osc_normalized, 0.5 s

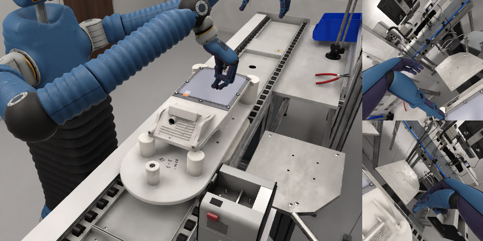R 764 -35 391, -9 -1 -100, 98 18 -9, 0, tips 16 30 144, 15 49 142, 7 35 79, -9 32 68. L 795 253 543, 0 0 -100, -100 0 0, 116, tips 15 27 139, 23 -111 142, 6 -111 142, -11 -111 137. Camera 1040 -824 860, -37 72 -59, 89 46 0

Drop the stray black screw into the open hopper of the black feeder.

[0.350, -0.663, 0.085, -0.005, -0.007, -0.108, 1.00, 0.000, 0.000, 0.000, 0.000, 0.000, 0.000, 0.000, 0.000, 0.000, 0.000, 0.000, 0.000, 0.000, -0.002, 0.000, 0.000, 0.000, 0.000, -1.00, 0.000, 0.000, 0.000, 0.000, 0.000, 0.000, 0.000, 0.000, 0.000, 0.000, 0.000, 0.000]
